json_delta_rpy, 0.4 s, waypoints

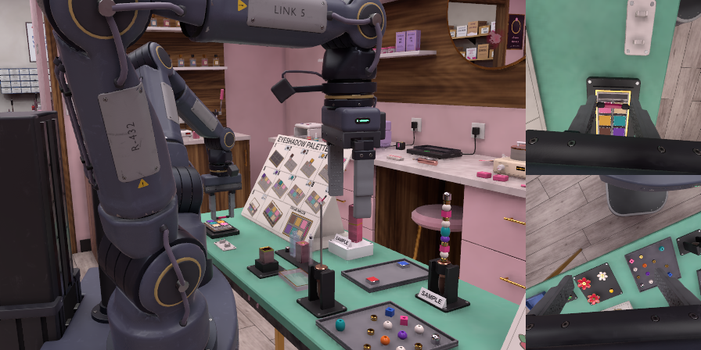R 322 -205 293, 0 0 -100, 0 100 0, 110. L 178 573 63, 0 0 -100, -96 -28 0, 44. Base. Camera 134 -828 451, 12 97 -19, 99 -12 -2

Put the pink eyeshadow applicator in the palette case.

{"right": {"position": {"x": -0.1, "y": -0.2, "z": 0.0}}, "left": {"position": {"x": -0.7, "y": 0.9, "z": -17.7}, "rotation": {"roll": 0.2, "pitch": -0.3, "yaw": 3.0}, "grip": 0.37}}
